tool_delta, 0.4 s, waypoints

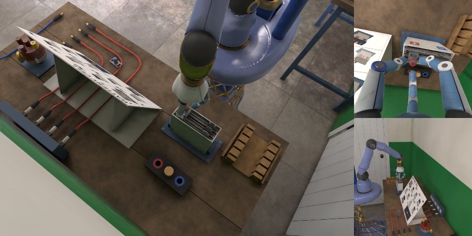R 73 637 329, 0 100 0, 57 0 -82, 31, tips 0 -24 147, 21 11 147, -21 12 146. Base. Camera 1629, 6 91 41, 100 -7 0

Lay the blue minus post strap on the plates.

R500500478500500500501t500500499i500500499m501500500 B500500500
